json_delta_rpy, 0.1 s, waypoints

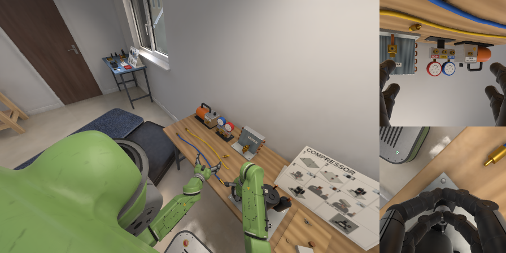R 453 -5 63, 0 0 -100, 82 57 0, 0, tips 18 -5 145, 18 5 145, -18 6 146, -18 -8 146. L 503 215 123, 93 17 -31, -18 98 -1, 126, tips 18 71 147, 18 -71 147, -18 -71 147, -18 71 146. Base. Camera 97 51 825, 57 44 -69, 61 -79 0

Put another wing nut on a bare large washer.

{"right": {"position": {"x": -0.3, "y": 0.2, "z": 1.2}, "thumb": {"thumb_x": 0.0, "thumb_y": 10.7, "thumb_z": -5.8}, "index": {"index_x": 0.0, "index_y": -17.0, "index_z": -8.5}, "middle": {"middle_x": 0.0, "middle_y": -19.8, "middle_z": -10.9}, "ring": {"ring_x": 0.0, "ring_y": 18.9, "ring_z": -10.0}}, "left": {"position": {"x": -0.3, "y": -0.1, "z": 0.1}, "grip": 0.99, "thumb": {"thumb_x": 0.9, "thumb_y": 0.9, "thumb_z": -0.2}, "index": {"index_x": 0.0, "index_y": 0.1, "index_z": 0.0}, "ring": {"ring_x": 0.0, "ring_y": 1.0, "ring_z": -0.1}}}
